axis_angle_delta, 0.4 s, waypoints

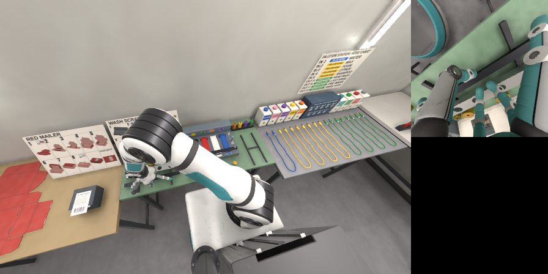R 372 420 37, 18 0 -98, 98 0 18, 28, tips 0 -22 147, 112 -36 129, 13 18 147, -13 18 146, -112 -37 129. Base. Head -14 54. Camera 12 172 872, 56 -15 -81, -25 -97 0

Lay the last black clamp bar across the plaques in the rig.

position: 0.2 0.1 -2.1; rotation: -0.04 1.00 0.06 0.6; gripper: 2.8; thumb: 0.0 0.0 0.0; index: 0.0 0.0 0.0; middle: 0.0 0.0 0.0; ring: 0.0 0.0 0.0; little: 0.0 0.0 0.0
base: 0.0 0.0 0.0
